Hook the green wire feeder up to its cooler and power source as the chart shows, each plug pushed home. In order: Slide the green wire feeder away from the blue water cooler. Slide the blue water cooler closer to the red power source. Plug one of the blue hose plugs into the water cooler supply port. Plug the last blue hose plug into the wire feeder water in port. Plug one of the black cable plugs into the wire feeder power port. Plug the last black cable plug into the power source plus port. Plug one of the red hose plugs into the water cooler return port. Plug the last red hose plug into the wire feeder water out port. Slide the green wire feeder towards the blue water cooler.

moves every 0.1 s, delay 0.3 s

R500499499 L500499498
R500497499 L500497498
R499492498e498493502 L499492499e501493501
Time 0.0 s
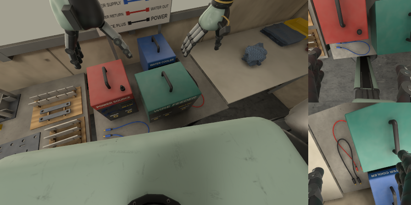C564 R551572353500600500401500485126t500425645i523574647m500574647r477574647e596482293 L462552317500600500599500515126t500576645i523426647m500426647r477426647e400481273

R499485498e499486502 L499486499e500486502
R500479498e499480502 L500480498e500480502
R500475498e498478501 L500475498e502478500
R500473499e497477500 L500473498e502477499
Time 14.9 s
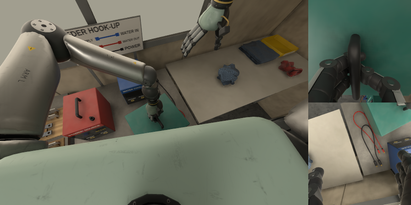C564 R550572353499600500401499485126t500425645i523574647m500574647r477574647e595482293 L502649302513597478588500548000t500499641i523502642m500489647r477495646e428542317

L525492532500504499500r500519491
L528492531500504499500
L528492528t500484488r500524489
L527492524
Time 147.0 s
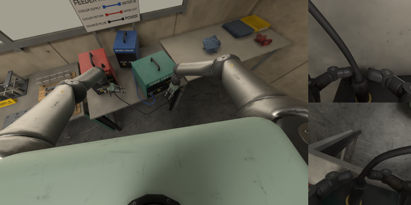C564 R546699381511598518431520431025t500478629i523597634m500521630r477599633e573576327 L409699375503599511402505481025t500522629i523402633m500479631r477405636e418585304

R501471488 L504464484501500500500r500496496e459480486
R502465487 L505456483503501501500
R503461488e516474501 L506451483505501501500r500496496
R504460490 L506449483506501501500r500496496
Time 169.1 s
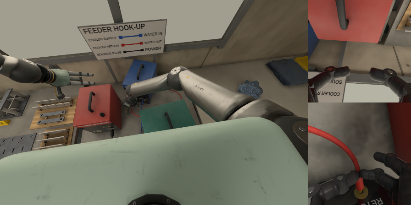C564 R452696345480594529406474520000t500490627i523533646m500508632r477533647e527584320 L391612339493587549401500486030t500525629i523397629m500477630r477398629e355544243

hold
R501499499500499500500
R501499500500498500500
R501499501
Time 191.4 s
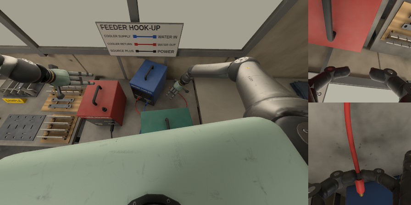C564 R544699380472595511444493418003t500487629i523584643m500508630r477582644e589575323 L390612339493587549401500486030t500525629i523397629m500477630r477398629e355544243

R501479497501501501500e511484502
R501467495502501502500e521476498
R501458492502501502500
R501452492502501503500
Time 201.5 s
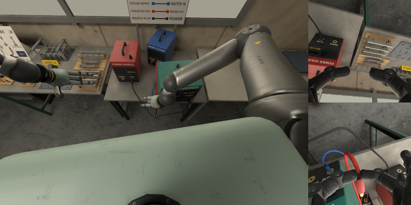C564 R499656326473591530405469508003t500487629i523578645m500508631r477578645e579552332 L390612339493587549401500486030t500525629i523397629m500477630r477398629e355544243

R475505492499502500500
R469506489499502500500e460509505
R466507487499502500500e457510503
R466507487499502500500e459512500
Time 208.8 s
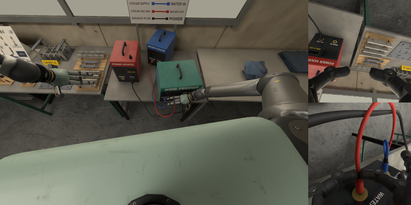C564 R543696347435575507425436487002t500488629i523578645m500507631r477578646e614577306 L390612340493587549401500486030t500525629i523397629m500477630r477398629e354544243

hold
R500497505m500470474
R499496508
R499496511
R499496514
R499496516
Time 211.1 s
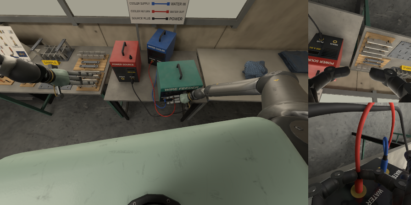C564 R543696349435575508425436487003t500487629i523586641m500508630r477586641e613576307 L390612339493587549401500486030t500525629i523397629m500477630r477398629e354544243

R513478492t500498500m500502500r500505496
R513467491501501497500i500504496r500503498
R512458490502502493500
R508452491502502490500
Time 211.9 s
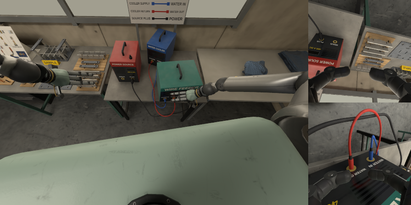C564 R551672344444582512417445487026t500478629i523600631m500521630r477603629e627560297 L390612339493587549401500486030t500525629i523397629m500477630r477398629e354544243

R500448502503503485500
R499450511503502484500
R498454521503501485500
R496458531503501485500e472473538
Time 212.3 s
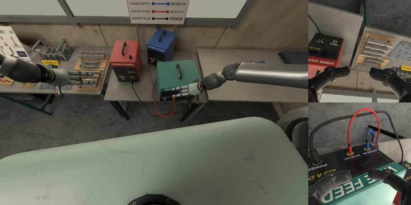C564 R552650342462591519407464489025t500478629i523600631m500521630r477603629e633549290 L390612340493587549401500486030t500525629i523397629m500477630r477398629e354544243

R495465538502501486500e466471541
R494472544502501488500
R494480546501500490500
R495490547501500492500
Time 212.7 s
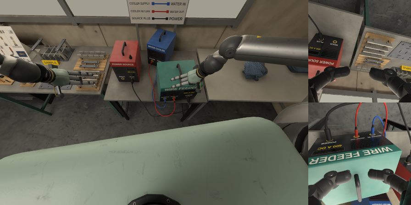C564 R552631353483595524402485489025t500478629i523600631m500521630r477603629e627540299 L390612340493587549401500486030t500525629i523397629m500477630r477398629e354544244

R495499546501500495500
R496506541501500497500e470498522
R497508535
R499507526
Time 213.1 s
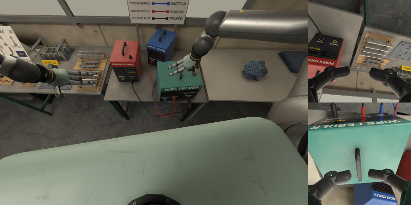C564 R550625373496597526401498490025t500478629i523600631m500521630r477603629e613533314 L390612339493587549401500486030t500525629i523397629m500477630r477398629e355544243

R500506518
R500502509
hold
hold
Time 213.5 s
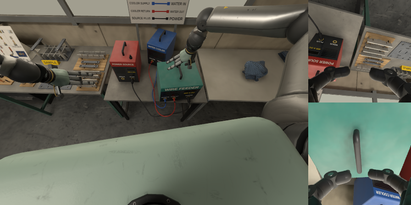C564 R549628387497597526401500489025t500478629i523600631m500521630r477603629e603533321 L390612339493587549401500486030t500525629i523397629m500477630r477398629e355544243

hold
Ri500502498
Rt500494507i500499501m500506506r500496503
Rt500480515i500490507m500522515r500487509
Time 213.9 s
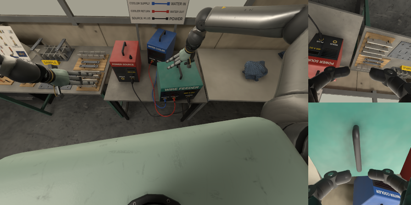C564 R548628389497596526401500489025t500478629i523600631m500521630r477603629e601534322 L390612339493587549401500486030t500525629i523397629m500477630r477398629e355544243

Rt500461518i500481512m500541517r500478514
Rt500456511i500481511m500546510r500476513
Rt500466504i500483508r500482509
Rt500479498
Rt500489498m500506499
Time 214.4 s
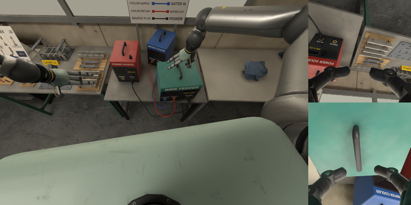C564 R548628389497596526401500489060t500462642i523591638m500540645r477592637e601534322 L390612339493587549401500486030t500525629i523397629m500477630r477398629e355544243

Rt500494498i500498501r500499501
R501500499t500501499i500496501m500499500r500497501
R501504498t500504500i500493501m500495500r500494501
R501508498
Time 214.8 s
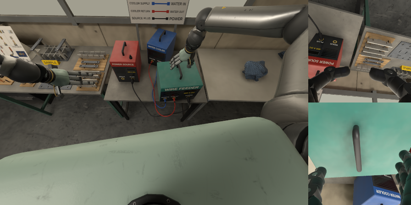C564 R548628389497596526401500489126t500428646i523575646m500573647r477574646e601534322 L390612339493587549401500486030t500525629i523397629m500477630r477398629e355544243

R501511498t500504500i500495500m500496500r500496500
R501512499i500496499m500496499r500496499
R501513499t500503499i500496499
R501513499i500496500m500496500r500496500
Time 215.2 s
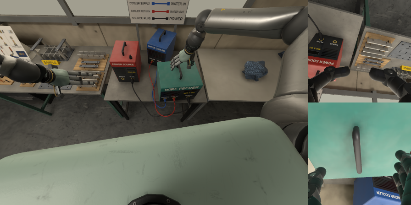C564 R548631389497596526401500490122t500430645i523568647m500569647r477568647e601535322 L390612339493587549401500486030t500525629i523397629m500477630r477398629e355544243

R501512499t500503499i500495500m500495500r500495500
R501513498t500503500i500494500m500495500r500495500
R501512498t500504500m500495500r500495500
R501511498t500504500i500495500m500495500r500495500
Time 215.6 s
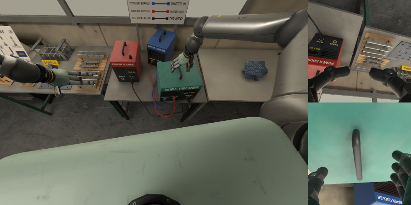C564 R549636389497596526401500489115t500433645i523564646m500565647r477565646e600538323 L390612339493587549401500486030t500525629i523397629m500477630r477398629e355544243

R501510498t500504500i500494500m500495500r500495500
R501508499t500503500i500494500m500495500r500495500
R501506499t500504500i500494500m500495500r500495500
R501505499t500504500i500494500m500495500r500495500
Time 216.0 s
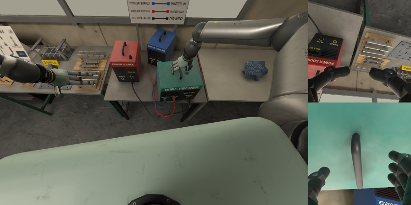C564 R549642388497596526401500489105t500436645i523558646m500559647r477559647e600541323 L390612339493587549401500486030t500525629i523397629m500477630r477398629e355544243

R501505499t500504500i500494500m500495500r500495500
R500503499t500504500i500494500m500495500r500495500
Rt500505500i500494500m500495500r500495500
R501500499t500505500i500494500m500495500r500495500
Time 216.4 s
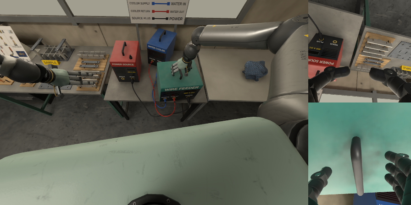C564 R549645388497596526401500490095t500440645i523551646m500554647r477553647e600543324 L390612339493587549401500486030t500525629i523397629m500477630r477398629e355544243

R501501498t500505500i500495500m500495500r500495500
R501501498t500505500i500495500m500495500r500495500
R501501498t500505500i500495500m500495500r500495500
R501501499t500506500i500495500m500495500r500495500
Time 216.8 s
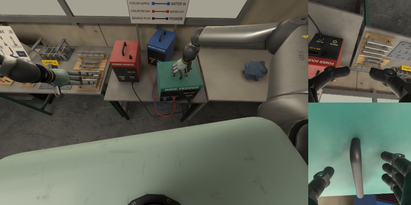C564 R549646388497596526401500489085t500445645i523544646m500548647r477548646e599543324 L390612339493587549401500486030t500525629i523397629m500477630r477398629e355544243

Rt500506500i500495500m500495500r500495500
Rt500505500i500495500m500495500r500495500
Rt500505500i500495500m500495500r500495500
Rt500504500i500495500m500495500r500495500
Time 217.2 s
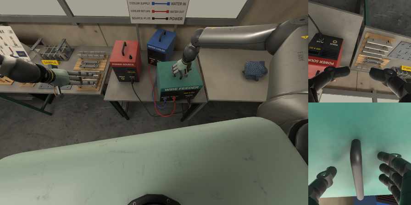C564 R549647388497596526401500489075t500450645i523539646m500542646r477542646e599544324 L390612339493587549401500486030t500525629i523397629m500477630r477398629e355544243

Rt500505500i500495500m500495500r500495500
Rt500505500i500495500m500495500r500495500
Rt500505500i500495500m500495500r500495500
Rt500505500i500495500m500495500r500495500
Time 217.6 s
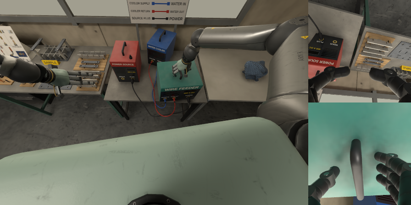C564 R549647388497596526401500489064t500455645i523533646m500537647r477537646e599544324 L390612339493587549401500486030t500525629i523397629m500477630r477398629e355544243

Rt500505500i500495500m500495500r500495500
Rt500505500i500496500m500495500r500495500
Rt500505500i500496500m500495500r500495500
Rt500505500i500496500m500495500r500495500
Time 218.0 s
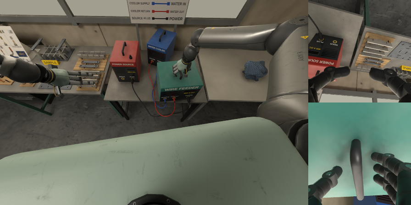C564 R549647388497596526401500489054t500460645i523528646m500532647r477531647e599544324 L390612339493587549401500486030t500525629i523397629m500477630r477398629e355544243

Rt500505500i500496500m500495500r500495500
Rt500505500i500496500m500495500r500495500
Rt500505500i500496500m500495500r500495500
Rt500505500i500496500m500495500r500495500
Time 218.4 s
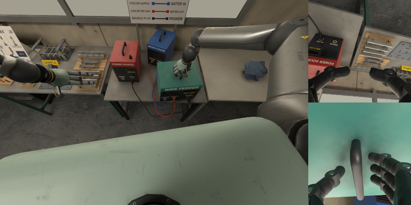C564 R549647388497596526401500489043t500465645i523523646m500526647r477526647e599544324 L390612339493587549401500486030t500525629i523397629m500477630r477398629e355544243

Rt500505500i500496500m500495500r500495500
Rt500506500i500496500m500495500r500495500
Rt500506500i500496500m500495500r500495500
Rt500506500i500496500m500495500r500495500
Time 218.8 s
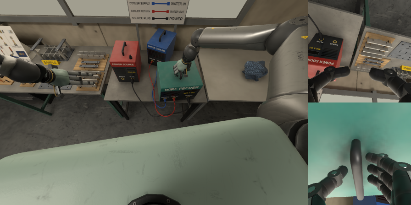C564 R549647388497596526401500489033t500470645i523519646m500521647r477520647e599544324 L390612339493587549401500486030t500525629i523397629m500477630r477398629e355544243

Rt500506500i500496500m500495500r500495500
Rt500506500i500496500m500495500r500495500
Rt500506500i500496500m500495500r500495500
Rt500506500i500496500m500495500r500495500
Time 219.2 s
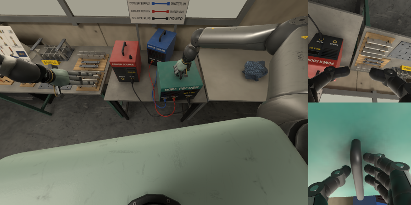C564 R549647388497596526401500489021t500476645i523514646m500515647r477515647e599544324 L390612339493587549401500486030t500525629i523397629m500477630r477398629e355544243

Rt500506500i500496500m500495500r500495500
Rt500506500i500495500m500495500r500495500
Rt500506500i500495500m500496500
Rt500506500r500500499
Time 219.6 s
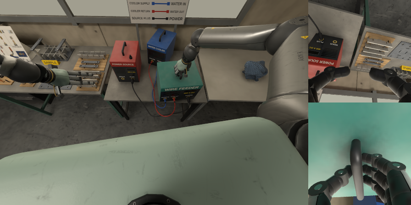C564 R549647388497596526401500489010t500482645i523510646m500510647r477509647e599544324 L390612339493587549401500486030t500525629i523397629m500477630r477398629e355544243

R499499500t500505498i500499499m500498499r500496498
R495499502500501500500t500516491i500493496m500492496r500489495
R490498505500502500500t500526483i500488493m500486492r500483492e486499507
R484498508500503501500t500529481i500487493m500485492r500483492e482500509
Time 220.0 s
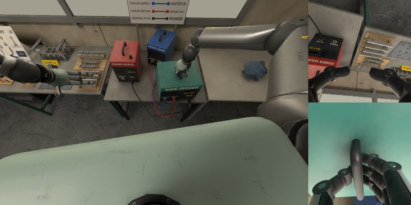C564 R549647388497596526401500489000t500487646i523505647m500505647r477507647e599544324 L390612339493587549401500486030t500525629i523397629m500477630r477398629e355544243

R476495511501503501500t500529482i500490495m500485492e476501511
R468493513502503501500i500495498r500488494e472500512
R462491516502503501500t500528483
R455489518502503501500
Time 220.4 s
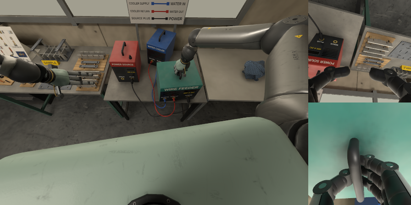C564 R547649390499597525400501493000t500491643i523495641m500503645r477500644e595544326 L390612339493587549401500486030t500525629i523397629m500477630r477398629e354544243

R451489520502502501500
R451489521502502501500
R456489519502503500500
R463490516502503500500
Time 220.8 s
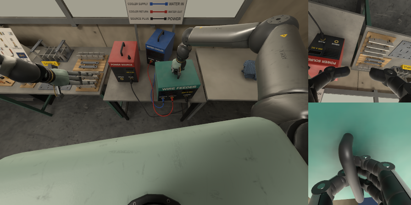C564 R540650394500597525400500499000t500489643i523490639m500501645r477495642e584546330 L389611340493587549401500486030t500525629i523397629m500477630r477398629e351544244

R470490513502503500500
R475490512502502500500
R478490510501501500500
R478490510501501500500
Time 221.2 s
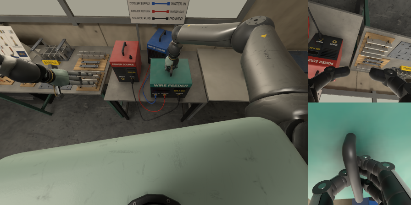C564 R530650399501597525400500504000t500490643i523490639m500502645r477495643e575548332 L390612339493587549401500486030t500525629i523397629m500477630r477398629e354544242

hold
hold
hold
hold
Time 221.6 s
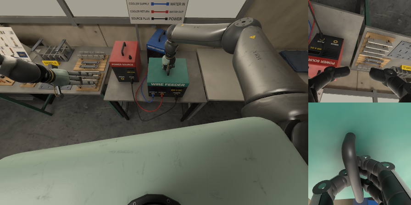C564 R525650402502597525400500508000t500490643i523490639m500503645r477495643e567549335 L389611340493587549401500486030t500525629i523397629m500477630r477398629e353544244

R478490511
R475489515
R471489517
R468488519502499500500
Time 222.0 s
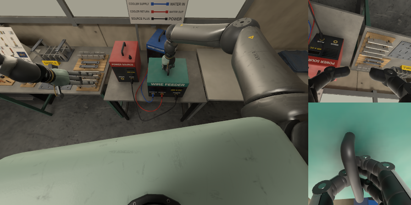C564 R525650402503597525400500509000t500490643i523490639m500502645r477495643e567549335 L389611340493587549401500486030t500525629i523397629m500477630r477398629e353544244

R465488519r500494496
R462487519502499501500
R465487519502499500500i500501500
R472486516
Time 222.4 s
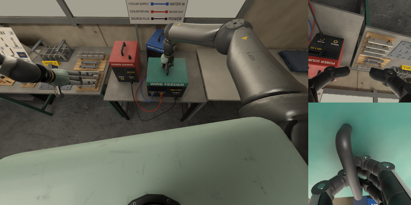C564 R523650406503597525400501510000t500488643i523490639m500501645r477494642e561550335 L389611340493587549401500486030t500525629i523397629m500477630r477398629e352544244

R479486511
R485485508
R488485505
hold
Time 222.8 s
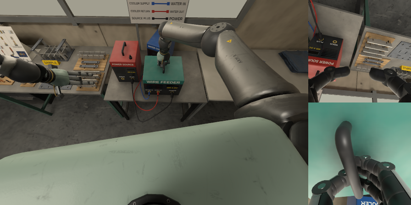C564 R517649411502597525400499510000t500489643i523491639m500502645r477496643e552553334 L390612339493587549401500486030t500525629i523397629m500477630r477398629e354544242

hold
hold
R493488501502496499500t500522488m500489495r500493496
R496489498502493499500t500508497m500496499r500498499
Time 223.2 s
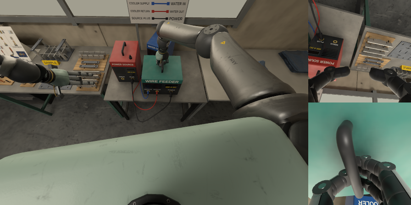C564 R515649413502597525400499509000t500490643i523491639m500502645r477497643e548553334 L390611339493587549401500486030t500525629i523397629m500477630r477398629e353544242

R499491496501495500500t500499500m500500499r500501500
R500492495i500501500m500500499
R500493496t500499499i500502500m500501499r500500499
R500495497r500500499
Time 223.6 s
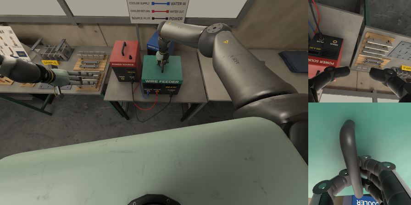C564 R516649412501597526400500504000t500490643i523491639m500503646r477497644e552552334 L390612339493587549401500486030t500525629i523397629m500477630r477398629e354544242

Rt500499499i500504501m500503500r500501499
Rt500495500i500513504m500509501r500509500
Rt500489500i500521506m500514501r500518500
Rt500484500i500524506m500516501r500523500
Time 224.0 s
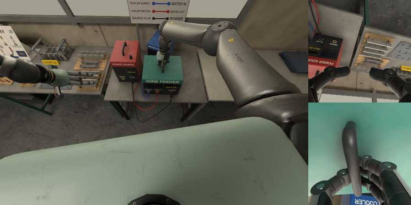C564 R516648411500597526400499503000t500486644i523492639m500504645r477501645e555551334 L390612339493587549401500486030t500525629i523397629m500477630r477398629e355544242

Rt500483500i500522504m500516501r500521501
Rt500486500i500519502m500514500r500515501
Rt500489500i500517501m500514500r500511501
Rt500489500i500515501m500513500r500511501
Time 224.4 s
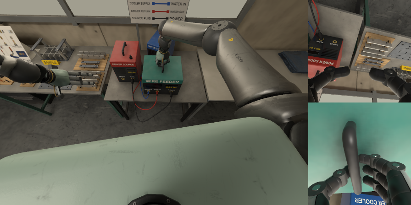C564 R516647412500596527400500503020t500477645i523510644m500515646r477515645e554551334 L390612339493587549401500486030t500525629i523397629m500477630r477398629e355544242

Rt500490500i500513500m500512500r500511500
Rt500493500i500509500r500508500
R503499498t500497500
R503499497t500500501
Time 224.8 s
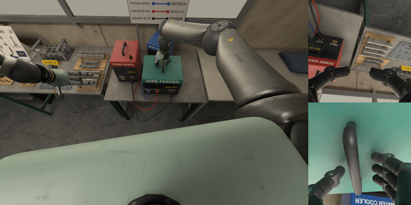C564 R516648412500596526400500503051t500463645i523531646m500532646r477532646e554551334 L390612339493587549401500486030t500525629i523397629m500477630r477398629e355544242

Rt500502500
hold
R502499499
hold
